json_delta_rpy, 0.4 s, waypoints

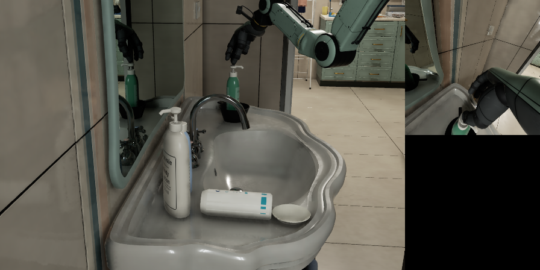R 520 -537 234, 37 10 -92, 26 -97 0, 46, tips 20 24 149, 31 89 150, 8 88 149, -13 48 79. Camera 436 1251 548, 11 -94 -33, -99 -11 0

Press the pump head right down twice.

{"arm": {"position": {"x": 0.4, "y": 0.3, "z": -17.3}, "rotation": {"roll": 0.0, "pitch": 0.1, "yaw": 0.0}, "thumb": {"thumb_x": -1.6, "thumb_y": -0.3, "thumb_z": 0.1}, "ring": {"ring_x": 0.0, "ring_y": 0.6, "ring_z": -0.4}}}
